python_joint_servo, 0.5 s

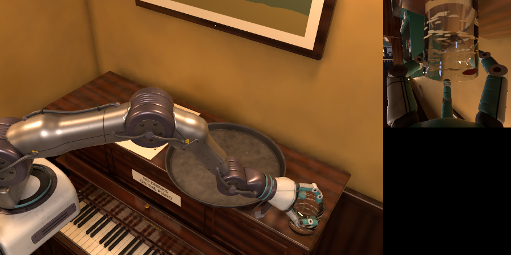R joints 52 69 75 -27 -61, 467 -512 1209, 56 -70 -44, 82 38 44, 59, tips 0 -42 123, 45 26 123, -12 7 118. Torso joints 942. Camera -166 -610 1892, 63 46 -63, 59 -81 1
arm.servo_j([0.899, 1.196, 1.307, -0.477, -1.065])
arm.gripper.move(0.059)
arm.move_thumb(0.000, -0.042, 0.123)
arm.move_index(0.045, 0.026, 0.123)
arm.move_middle(-0.012, 0.007, 0.118)
torso.move(0.942)

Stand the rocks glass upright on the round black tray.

arm.servo_j([0.899, 1.189, 1.315, -0.477, -1.064])
arm.gripper.move(0.055)
arm.move_thumb(0.000, -0.037, 0.123)
arm.move_index(0.037, 0.017, 0.123)
arm.move_middle(-0.022, 0.013, 0.122)
